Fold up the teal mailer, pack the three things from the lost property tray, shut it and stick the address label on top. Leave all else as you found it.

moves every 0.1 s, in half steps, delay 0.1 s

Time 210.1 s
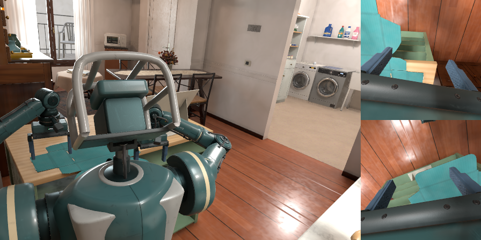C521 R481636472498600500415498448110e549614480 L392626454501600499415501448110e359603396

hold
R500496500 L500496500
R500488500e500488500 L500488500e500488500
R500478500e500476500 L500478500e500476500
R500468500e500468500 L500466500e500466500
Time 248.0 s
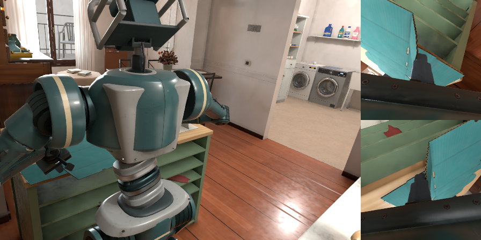C521 R449655534444582507438463431000e554594523 L389655476490584554437537432000e373612373

R449486476524502482500 L532486545479500523500e515530609
R451496475517502486500 L530496545483500516500
R453506476509500490500 L531506543489500507500
R460516473502498492500 L530518538494502500500
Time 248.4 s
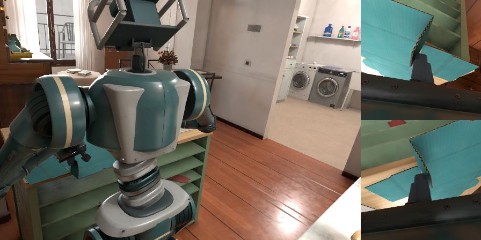C521 R438653529453586520434481428000e540606524 L395652485478588542433518428000e377620394

R469524472497498495500 L528524531495502496500
R482518482497500497500 L520518518
R494508492
hold
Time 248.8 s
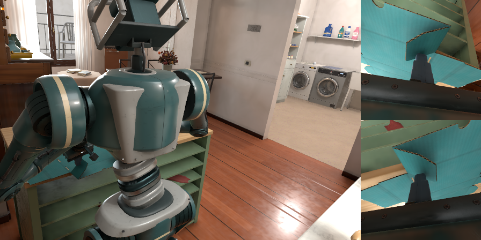C521 R433657525457588519433483427000e531611522 L400656491479589540433516428000e381622403

hold
hold
R492516493496498499500 L507516506499500496500
R484532485492498498500 L511532514498500493500
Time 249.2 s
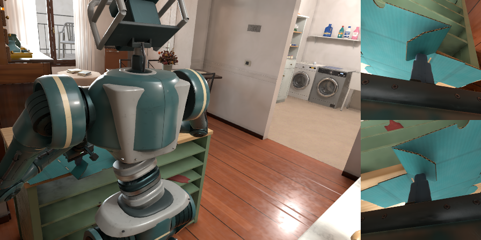C521 R433657525456588519434483427000e531611522 L400656491479589540433517428000e381622403

R485538487493498496500 L509540513498502493500
R492530493 L504530507497502495500
R498502499502500499500 L502502501497500503500
R503472503509502498500e497490510 L499470498497498510500
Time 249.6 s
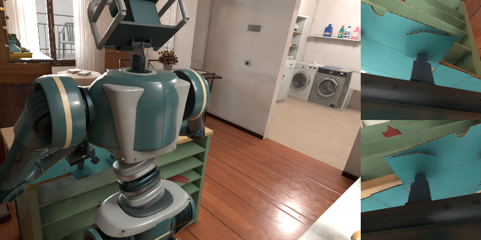C521 R431663523458590515434482427000e528614521 L402662493483591538433518428000e383624404

R508448509515502500500 L492448491500498515500
R512438514518502501500 L486438485501498519500
R520432525521502500500 L477432479500498521500e478482512
R521432540521500500500 L465430479498498520500
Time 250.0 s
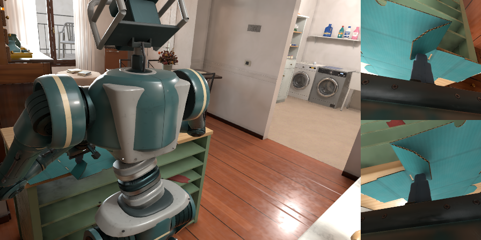C521 R433652525458587526433490426000e528611523 L400651490473588538432510427000e382622406

R507452573512500495500 L429448487494500513500
R489474605502500492500 L394472500491500503500
R474490622498500491500 L375490515490500497500
R470498621498500493500 L376500525493500496500
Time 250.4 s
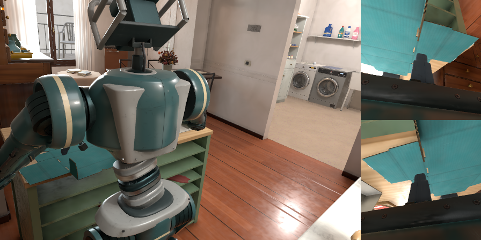C521 R433644542461587532433497426000e528606528 L383642489466588534432502427000e375616405

R463506616497500495500 L381506535
R455512614499500496500 L382512544496500499500e475468520
R451516615499500498500 L383516549497500497500e479468529
R450516612499500498500 L388518548
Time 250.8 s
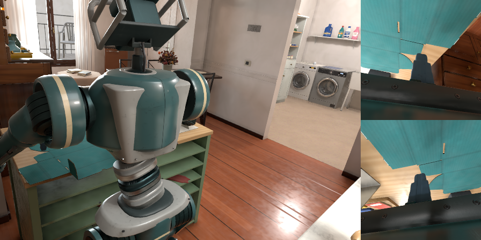C521 R425645566465589530433499426000e518602532 L358644497468590530432500427000e368610406

R457514594499500498500 L405514538499500498500
R465512569 L426508530
R480508538500500500500 L459504517
R492504512
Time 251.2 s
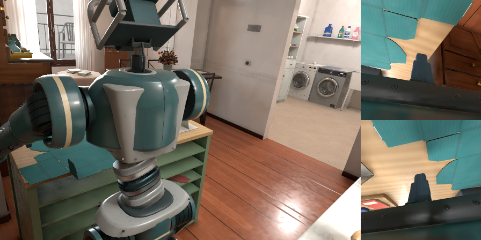C521 R417648584466590529433499426000e502599534 L339646504470591529432501426000e366605414

hold
hold
hold
L500500500
R498522499497500497500 L500522500497500497500
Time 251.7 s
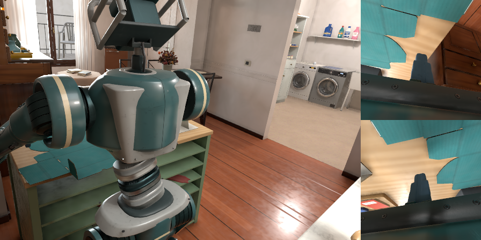C521 R416648585466590529433498426000e500598534 L339646504470591529432501427000e366604414

R497560497491500489500 L501562502490500491500
R495580494488500486500 L503584503487500488500
R493570496491500489500 L503574503491500489500
R497548497493500494500 L503550503494500492500
